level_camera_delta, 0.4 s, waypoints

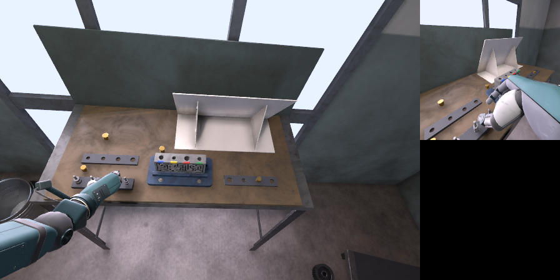R -257 641 310, -35 73 59, 85 -1 52, 15, tips 15 26 124, 15 68 126, 6 44 74. Base. Camera 1638, 7 80 59, 100 -9 0

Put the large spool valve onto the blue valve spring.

R453536501499489500499t500500500i500500500m500500500 B500500500
